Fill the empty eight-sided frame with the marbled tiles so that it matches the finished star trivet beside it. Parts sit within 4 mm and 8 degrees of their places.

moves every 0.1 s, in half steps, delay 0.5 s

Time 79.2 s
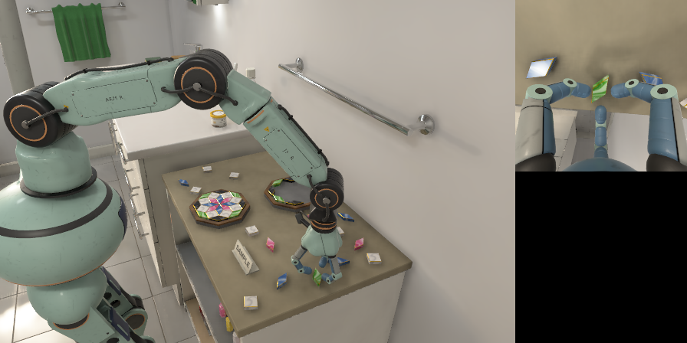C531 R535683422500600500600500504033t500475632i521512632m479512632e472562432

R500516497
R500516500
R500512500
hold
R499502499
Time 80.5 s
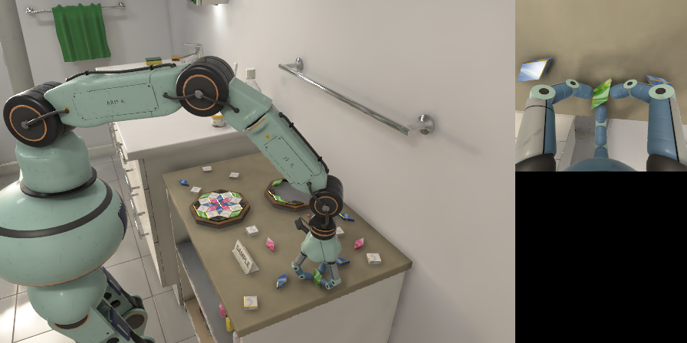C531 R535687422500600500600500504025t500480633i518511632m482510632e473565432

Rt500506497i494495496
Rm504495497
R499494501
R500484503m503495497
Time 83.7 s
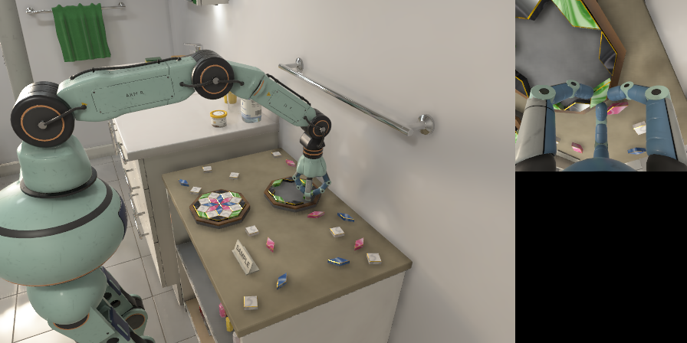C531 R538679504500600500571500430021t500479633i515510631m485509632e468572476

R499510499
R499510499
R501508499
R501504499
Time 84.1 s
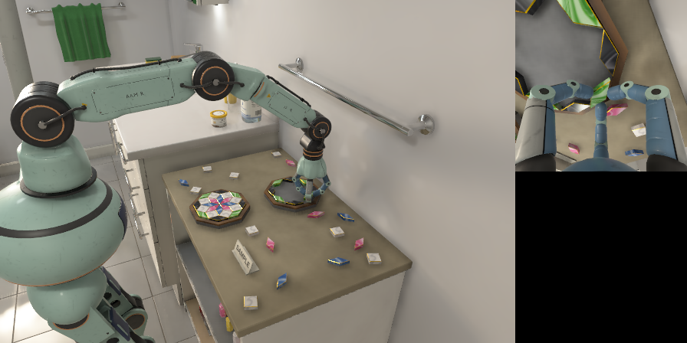C531 R538681503500600500574500432022t500479633i516509632m485508632e468574476

R501502496
R504500496
R506500497
hold
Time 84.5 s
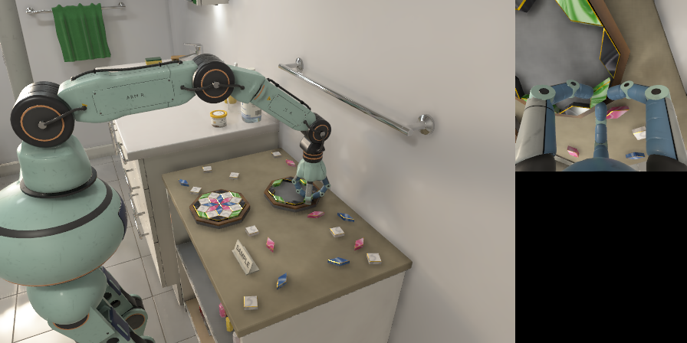C531 R538683503500600500574500432022t500479633i516509632m485508632e468575476

R501500499
hold
hold
Rt500504498i499497499m501497499
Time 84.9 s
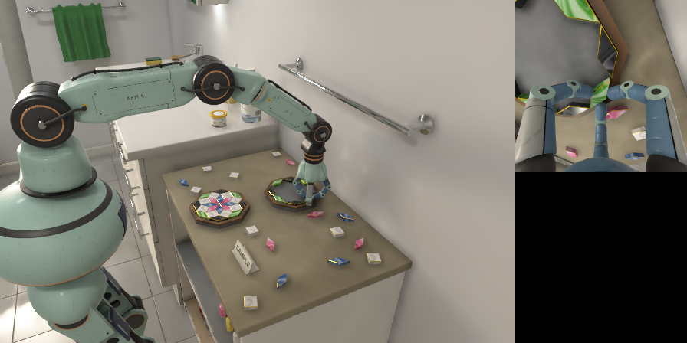C531 R539683502500600500574500432022t500479633i516509632m485508632e469576476

R500498500t500501500i500501500m500501500
Rt500498500i502501500m498501500
Rt500495500i504502500m496502500
R500496500
R501490499i504502500m495503500
R504484493500498500500t500495500i507504500m492505500
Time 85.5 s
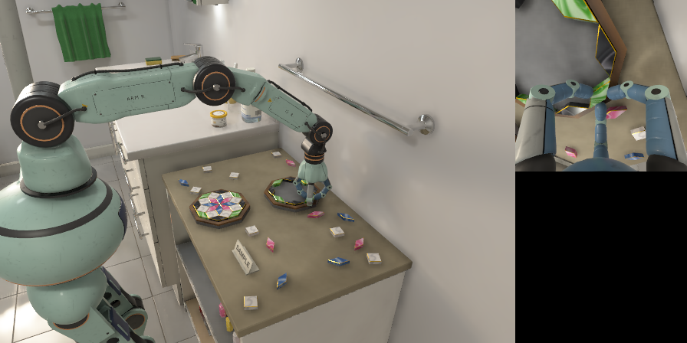C531 R539683502500600500574500432022t500479633i516509632m485508632e469576476

R509480481500494500500
R518480459500490500500
R527484438500488500500t500499500
R534494418500484500500
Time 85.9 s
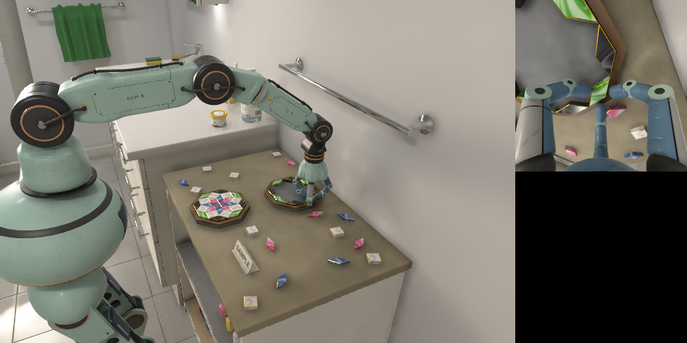C531 R539682502500600500574500432031t500474633i520511632m481510632e469575476

R539502406500480500500
R539508406500480500500
R538510413500482500500
R528518433500486500500
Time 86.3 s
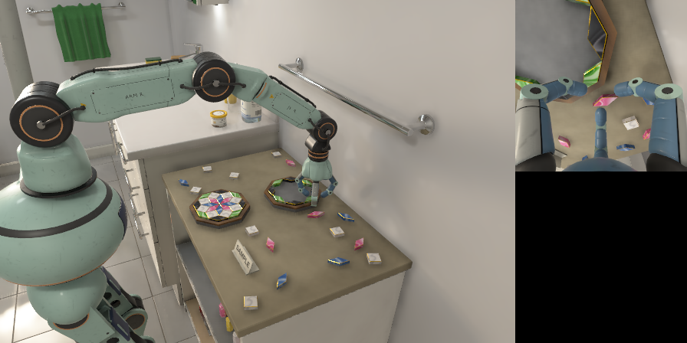C531 R543678493500600500578500438043t500470633i525515632m474515632e470573471

R517524454500490500500
R510520477
R504512493
R500506500
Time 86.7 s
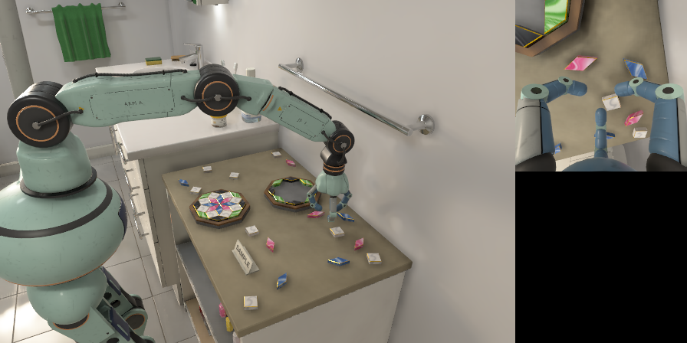C531 R551679473500600501586501450044t500470633i526515632m474515632e474580459

R500502500
hold
hold
R500506500
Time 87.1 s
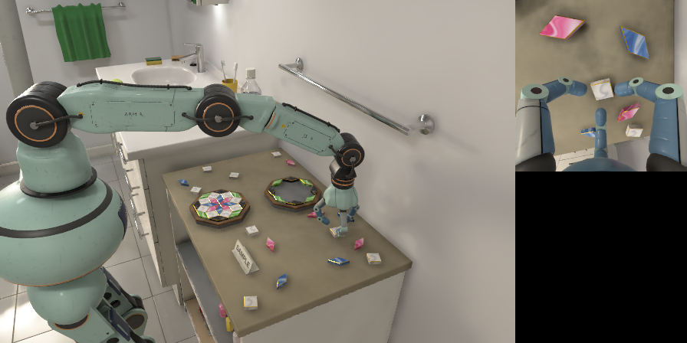C531 R554683467500600501589501454044t500470633i526515632m474515632e474588456

R500512500500498500500
R500516500
R500514500
R500510500
R500506500
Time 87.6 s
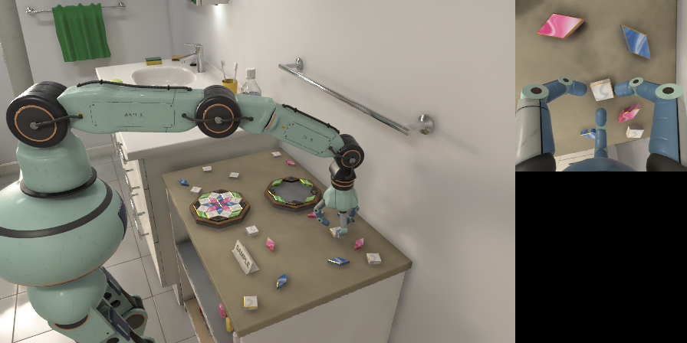C531 R554684467500600501589501454044t500470633i526515632m474515632e474589456

R499504499
hold
R500500500
Rt500503500i496498500m504498500
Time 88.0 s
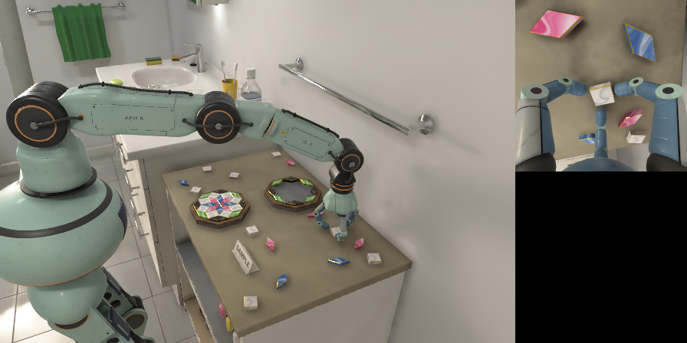C531 R554686467500600501589501454044t500470633i526515632m474515632e474592456

hold
Rt500506500
Rt500505500i496498500m504498500
Rt500504500i496498500m504498500
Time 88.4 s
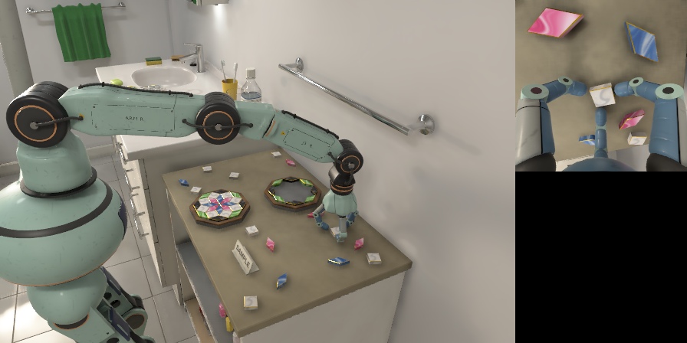C531 R554687467500600501589501454044t500470633i526515632m474515632e474592455

Rt500498499i501500500m504498500
Rt500500499i498498499m502499499
Rt500503498i495497497m504498497
hold
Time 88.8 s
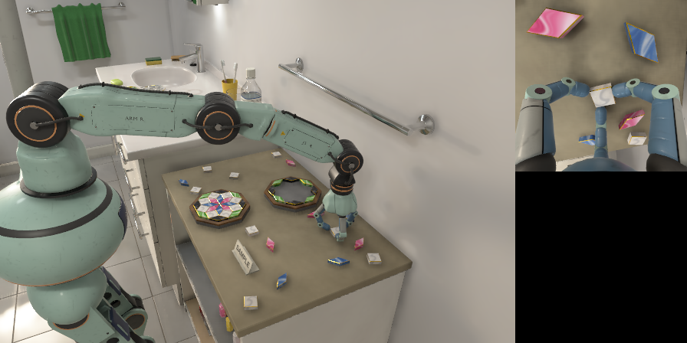C531 R554687467500600501589501454034t500475633i522513632m478513632e474592456

Rm504498498
Rt500504498i494496497
Rm505497498
hold
R500500500
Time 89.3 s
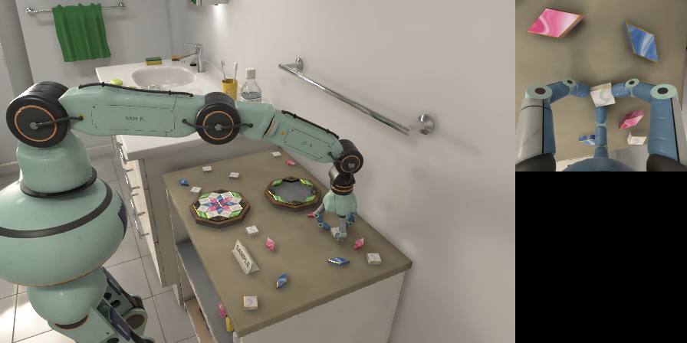C531 R554687467500600501589501454033t500475632i521512632m480512632e474592456

R500492500
R500482503
R499470510
R494464519
R484462545499498501500
R471466571499494501500
R461476597500494500500
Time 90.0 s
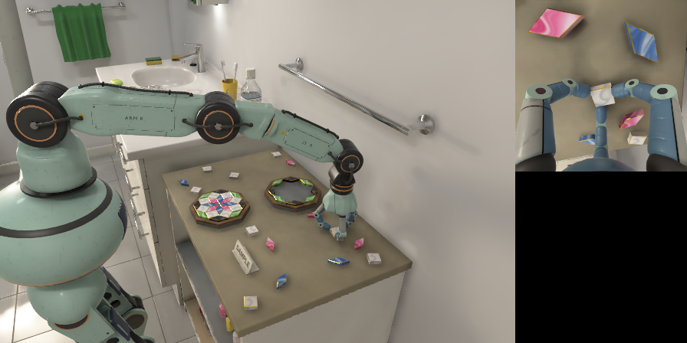C531 R554686467500600501589501454032t500475632i521512632m480512632e474590456

R454484617500492500500
R454494623500492500500
R458500618500494500500
R465510590500494500500
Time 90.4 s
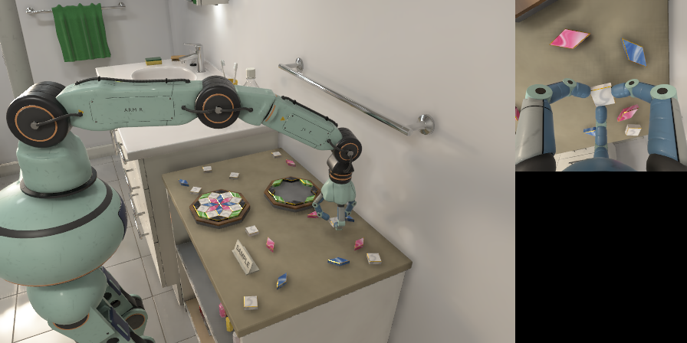C531 R551678474499600500590501455032t500475632i521512632m480512632e473578461

R475514561
R487512532501498501500
R498510511
R499506501
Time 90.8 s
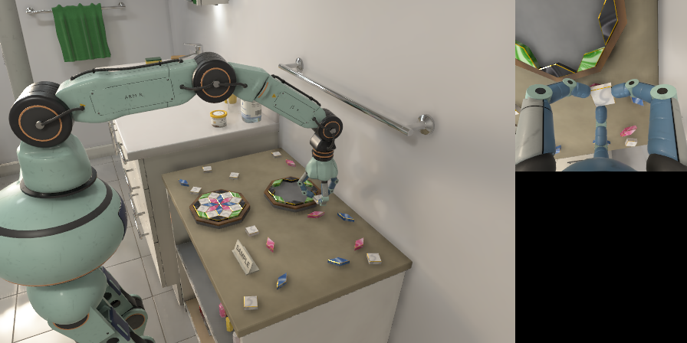C531 R541675499500600500592500461032t500475632i521512633m480512632e468572476

R500504500
R500502500
hold
hold
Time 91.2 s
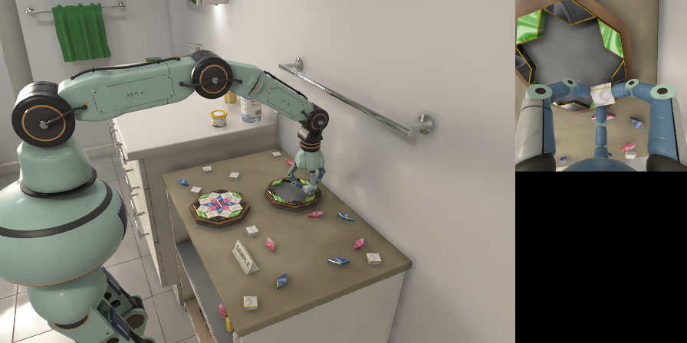C531 R537678511500600500593500463032t500475632i521512633m480512632e467575480

R500502500
R500506500500498500500
R499508499
R499510499
